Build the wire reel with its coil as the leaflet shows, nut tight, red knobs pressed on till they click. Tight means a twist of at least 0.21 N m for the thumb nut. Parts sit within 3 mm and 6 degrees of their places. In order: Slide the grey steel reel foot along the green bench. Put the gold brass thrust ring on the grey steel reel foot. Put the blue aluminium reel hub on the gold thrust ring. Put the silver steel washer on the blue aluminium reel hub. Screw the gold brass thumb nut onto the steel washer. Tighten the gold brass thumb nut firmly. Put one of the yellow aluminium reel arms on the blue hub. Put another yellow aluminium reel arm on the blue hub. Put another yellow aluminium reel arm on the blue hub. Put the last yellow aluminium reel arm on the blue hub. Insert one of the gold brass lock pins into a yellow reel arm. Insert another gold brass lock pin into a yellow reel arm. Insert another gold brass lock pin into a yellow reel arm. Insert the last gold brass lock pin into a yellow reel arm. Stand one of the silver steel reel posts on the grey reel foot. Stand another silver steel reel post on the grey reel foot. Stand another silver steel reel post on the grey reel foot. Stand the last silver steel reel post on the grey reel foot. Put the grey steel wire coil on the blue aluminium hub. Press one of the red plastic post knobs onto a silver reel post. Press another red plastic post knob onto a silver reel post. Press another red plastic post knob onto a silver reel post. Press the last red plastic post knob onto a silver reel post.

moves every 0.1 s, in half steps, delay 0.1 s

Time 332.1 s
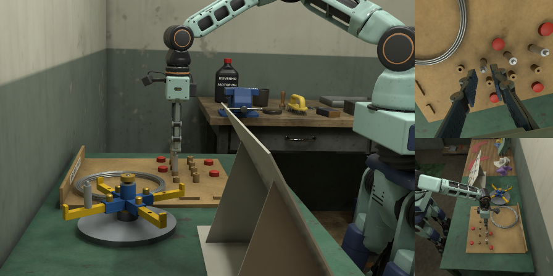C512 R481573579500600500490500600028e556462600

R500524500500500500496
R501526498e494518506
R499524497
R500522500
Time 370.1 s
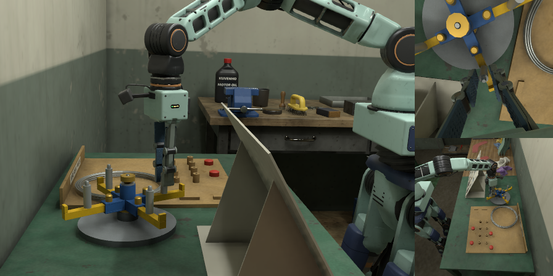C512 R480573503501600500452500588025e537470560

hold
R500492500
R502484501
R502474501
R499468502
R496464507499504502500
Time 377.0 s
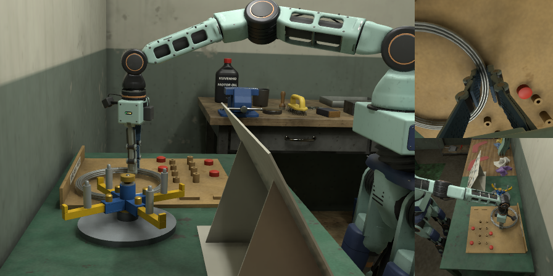C512 R454588574500600501514499599015e537490583

R504474506
R506476506
R504480506494500500500
R502486505
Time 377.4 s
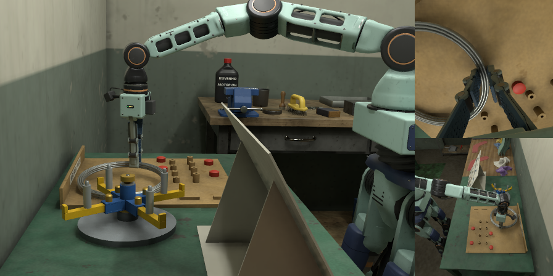C512 R455584576500600501514499599016e538487585

R502488505
R501490503
R502490501
hold
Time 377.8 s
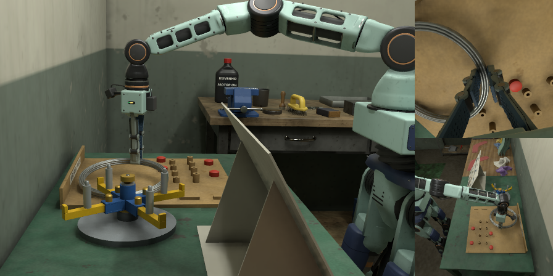C512 R455583577501600500514500599016e539486586

hold
hold
hold
hold
R500496500497500501500
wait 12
R502496501
R501498503
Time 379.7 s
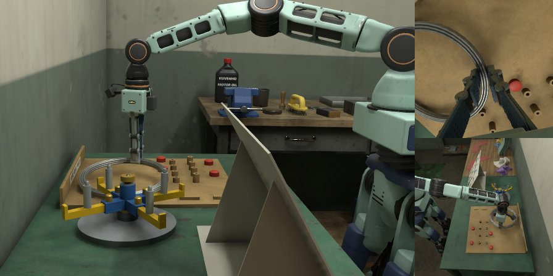C512 R455582577500600500514500599016e539485586

R501500504
R502502505
R502504507
R501504509
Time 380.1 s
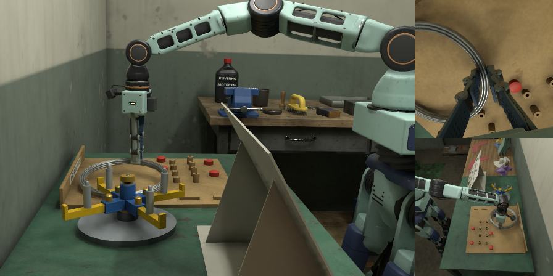C512 R455583578500600499514501599016e539486587

R503506510
R503506510
R502506511
R501508511
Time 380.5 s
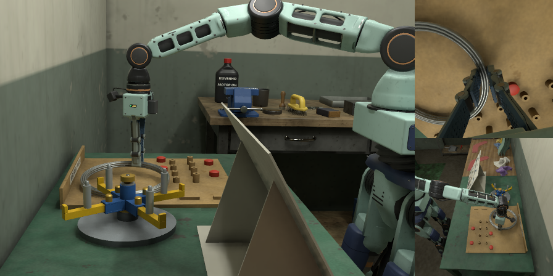C512 R456585580500600499514501599016e539487588

R501508511
R501508509
R502508507
R501508503
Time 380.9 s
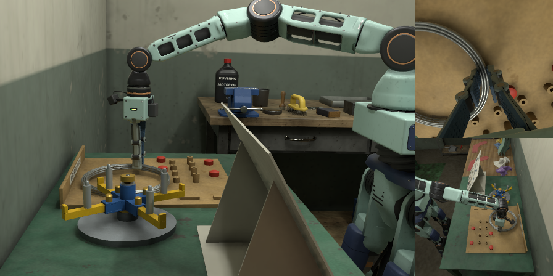C512 R456588582500600499514501599015e539489588

R501506503
R499506502
R499504502
hold
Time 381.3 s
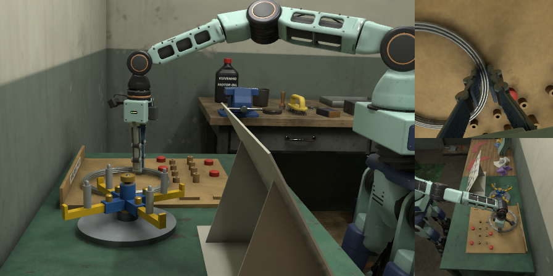C512 R456590582500600498514502599015e539490588

R500498500
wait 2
R500498500
R500502500504500501514
R500504500504500501511
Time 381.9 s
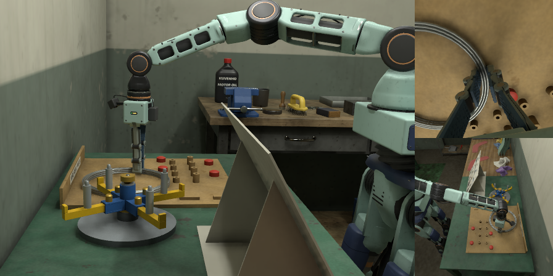C512 R456590582500600499514501599015e539491588

hold
R500502500
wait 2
R500492500
R501486498
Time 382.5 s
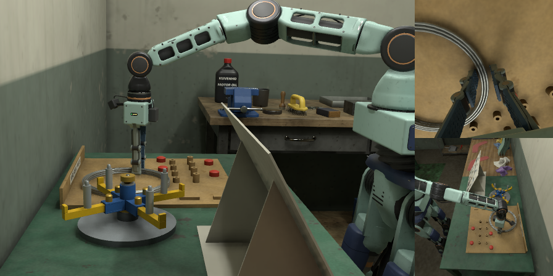C512 R456591582500600500514500599026e538490588

R503478499500500500504
R503472499
R499470496
R497472484
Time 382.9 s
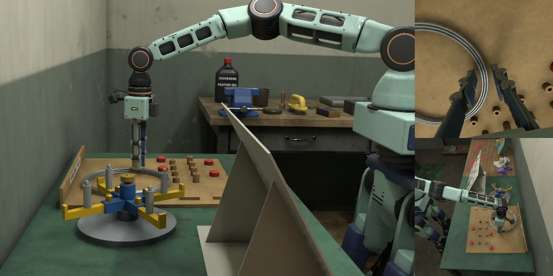C512 R456586582500600500514500599030e539487588

R495484465499500502500e500490494
R493494451501500504500
R492498444501500504500
R490498435501500504503
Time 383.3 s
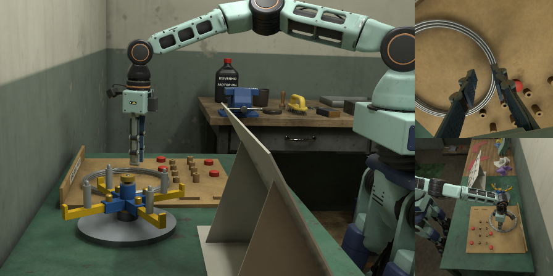C512 R455583575498600500514500599030e539484586

R491500434500500506503
R492502436500500506497
R490500437501500504500
R490500437501500504500e491502471
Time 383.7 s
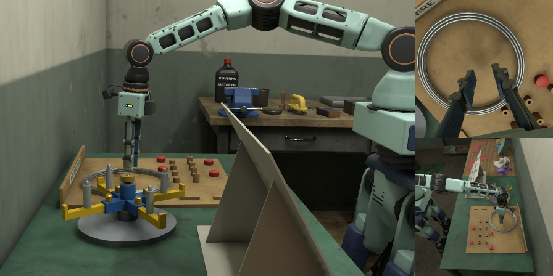C512 R453582561494600501515500599032e538481580

R490500435500500506500
R492500436500500506500
R490498435501500504500
R490502437501500504500
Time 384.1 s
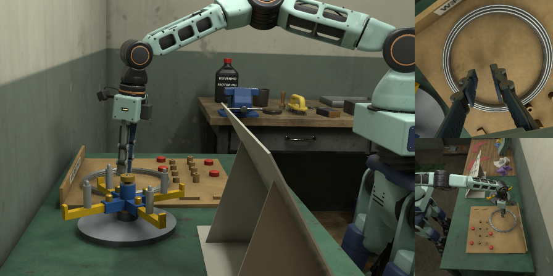C512 R451582547490599501515500599028e536481574

R493504447
R494504456501500503500
R494506462
R496508469499500502500
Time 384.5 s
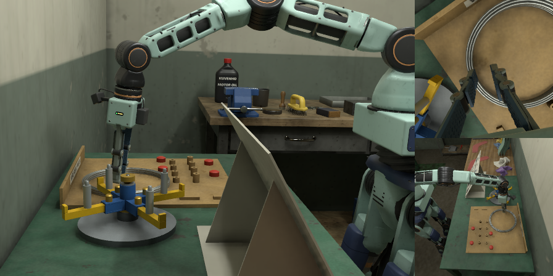C512 R449583536488599502515500599028e534482566

R497508478
R496504488
R498502493
hold
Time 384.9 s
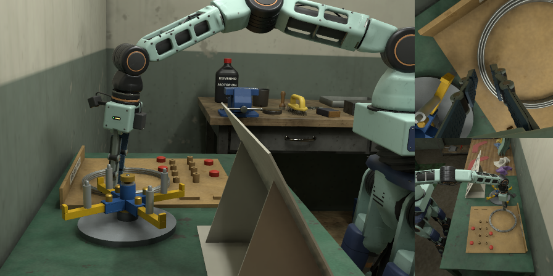C512 R448584530487599502515500599028e533484562

hold
R500500500
hold
R501502498
R500506500
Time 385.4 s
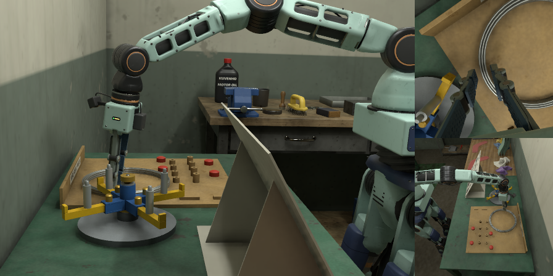C512 R448585530487599502515500599028e533484562

R500510500
R498512499500500500503
R500514500
R500516500
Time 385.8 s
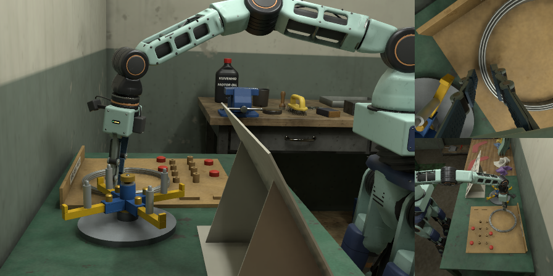C512 R448587530487599502515500599030e533485562

R500516500500500500496
R500514500500498500495e498514506
R499510502
R499506502
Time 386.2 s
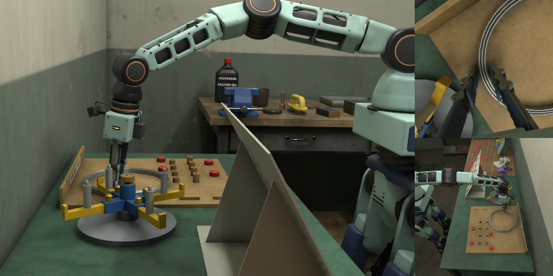C512 R449590530487599502514500599026e532487562

hold
hold
R500500500500500500474
hold
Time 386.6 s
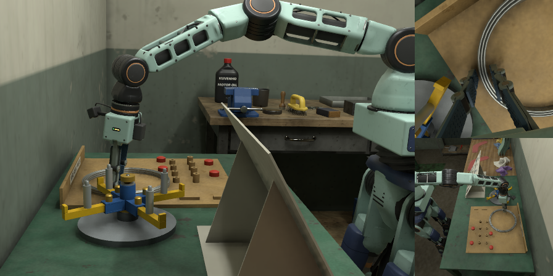C512 R448591530487599502514500599024e532488562

hold
hold
R500500500500502500500
hold
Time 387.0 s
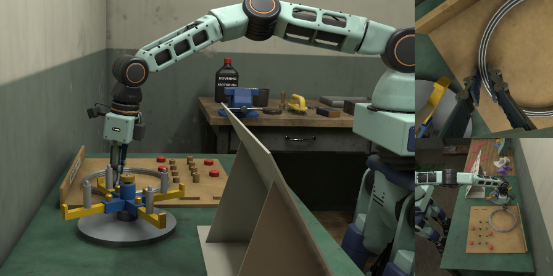C512 R448591530487599502513500599015e532488562

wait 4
R500496500497502501500
R500492500496502501500
R499484502493502502500
R502478501491502501500
R502474501487502502500
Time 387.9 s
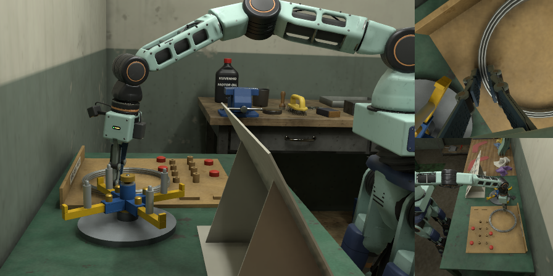C512 R448589530487599499513503599015e532487564

R502470501487502502500
R500464500484502503500
R500462500482502502500
R499462502480502502500
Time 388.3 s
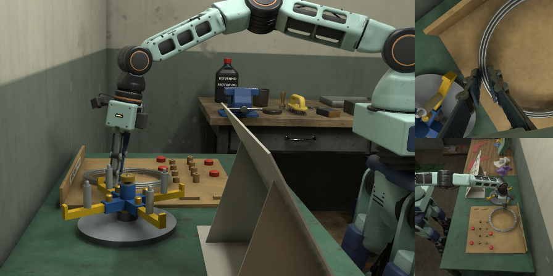C512 R448584530485598489514513598015e535483571

R501462503480500502500
R502462501482500504500
R499462502482500504500
R499460502482500502500
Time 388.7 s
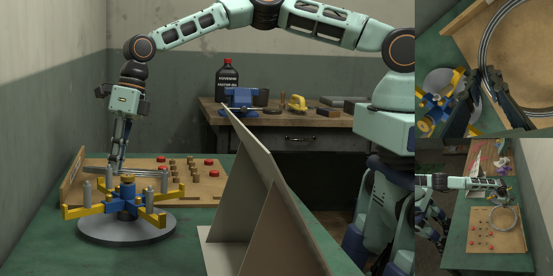C512 R449576531483595475513527595015e538481580

R501462503483500500500
R504464501482500502500
R504466501482500502500e515508541
R501466503482502502500
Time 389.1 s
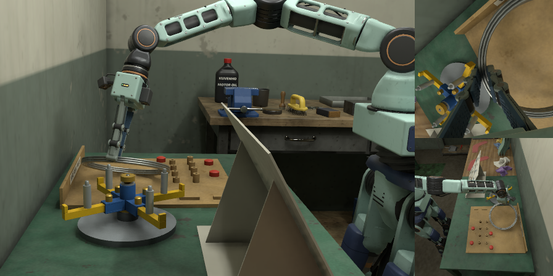C512 R449569531481591462513541591015e541481588

R499468504482502502500
R499470502482500504500
R501468503480500504500
R501468503480500502500
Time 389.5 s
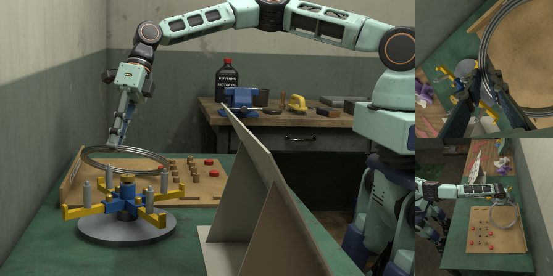C512 R449562532479584450512553584015e544483596

R502472501482500502500
R500472500482500504500
R501472503482500502500
R501472504482500502500
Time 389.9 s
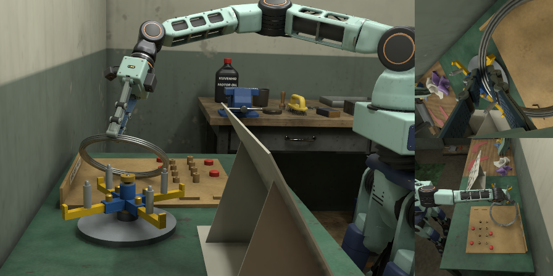C512 R449556532478575438510565575015e547487602

R502474501482500502500
R502474501482500502500
R502476501482500502500
R501478503482500502500
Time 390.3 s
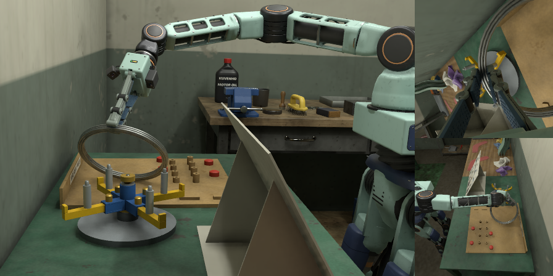C512 R449551532476566428509575565015e549491606

R501476503482500504500
R501478503482500504500
R501480503482500502500
R500480500482500502500
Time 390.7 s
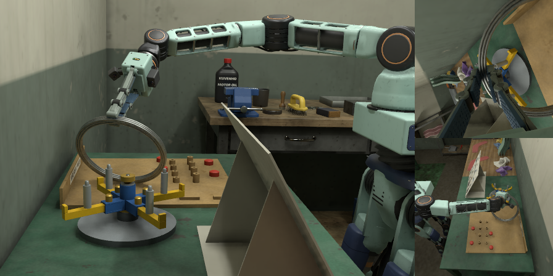C512 R449547533475554420507584554015e551497610

R499482502482502502500
R502482501482500502500
R504484501482500502500
R502482501480500502500
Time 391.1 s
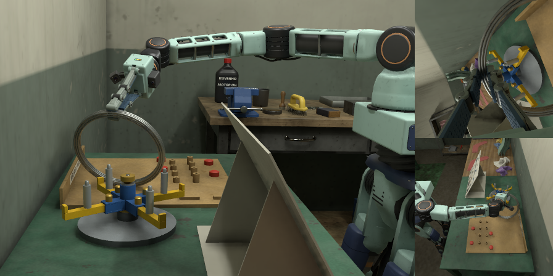C512 R449544533474542413506590542015e553504612

R501482503482500502500e505540504
R501482503484500503500
R502486501487500502500
R502486501489500502500
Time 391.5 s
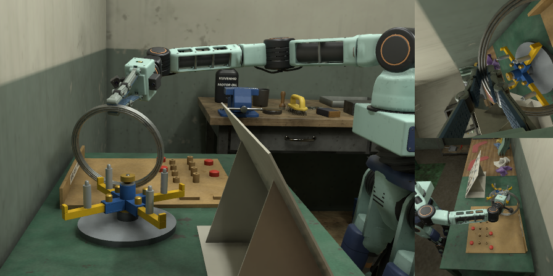C512 R449541533473529408504596529015e554512613

R502488501491500501500
R502488501493500502500
R502490501496500501500
R502494501496500501500
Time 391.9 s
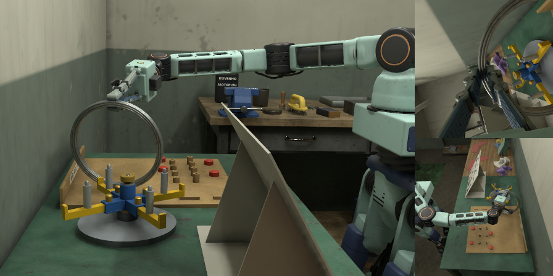C512 R449539533473522406503597522015e554516613

hold
hold
hold
hold
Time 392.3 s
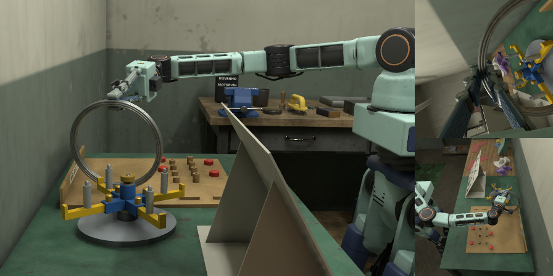C512 R449539533473520406503598520015e555517613

hold
R503494499
hold
R502494501
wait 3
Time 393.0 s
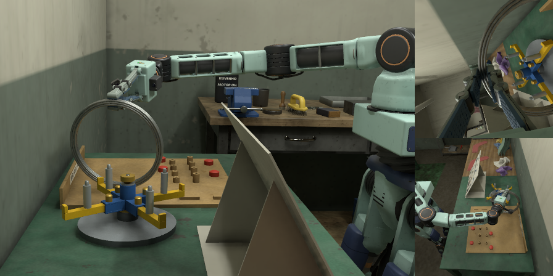C512 R449539533473520406503598521015e555516613

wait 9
R504494499
R504490499
R507486498
R507484498499500502500
R510484497
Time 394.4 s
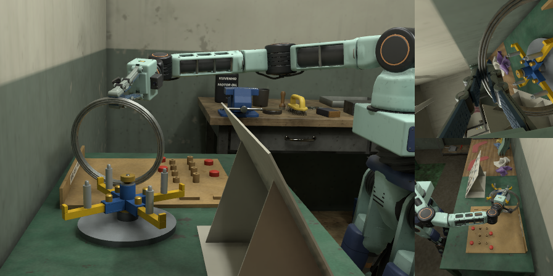C512 R450538533473520406503598521015e555516614

R510482497
R513478494
R515476493499498502500
R516474491
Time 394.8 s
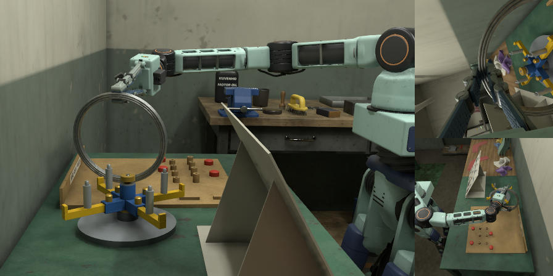C512 R452534531473520406502598521015e557514615

R516474491501500503500
R518476485501500503500
R522478480
R523482476
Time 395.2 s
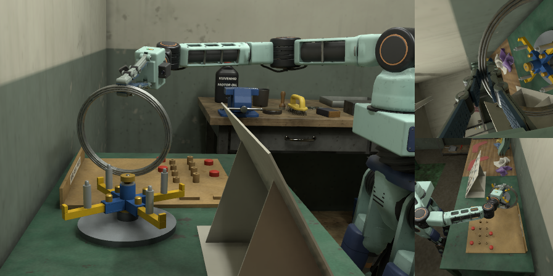C512 R455529528473521406500598521015e559511618

R521484476
R522488472
R523492470
R521492471
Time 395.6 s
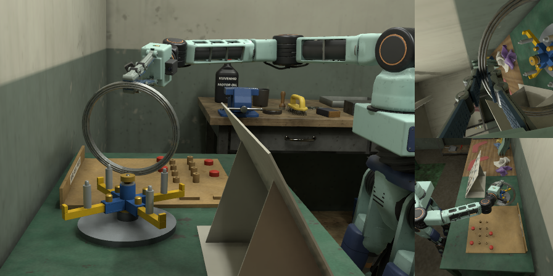C512 R460527522473521406500598521015e561509620

R520492473
R520494473
R517496474499498502500
R514498477
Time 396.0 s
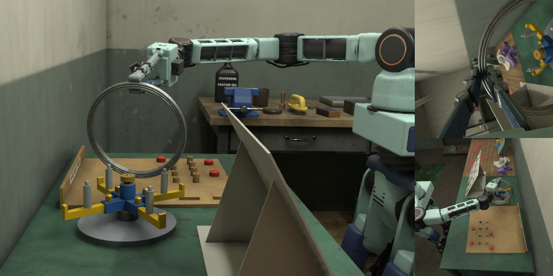C512 R464527516473520406500598521015e562508621

R513500479
R510502484e502508501
R506504487
R504504489
